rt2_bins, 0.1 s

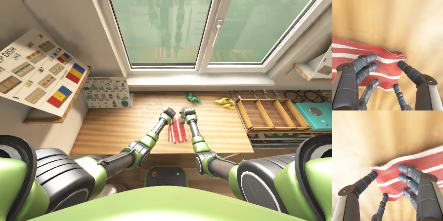R 565 -140 800, -5 15 -99, -99 10 7, 44, tips 0 -31 146, 12 31 147, -12 30 146. L 557 -53 800, -6 -15 -99, 100 5 -7, 45, tips 0 31 145, 12 -32 146, -12 -30 146. Base. Head 0 58. Camera 101 0 1708, 53 0 -85, 0 -100 0

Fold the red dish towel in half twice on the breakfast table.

0 126 128 127 128 128 128 183 128 130 128 128 126 128 128 127 128 127 129 127 128 128 128 181 128 126 128 128 128 128 128 130 128 128 128 128 128 128
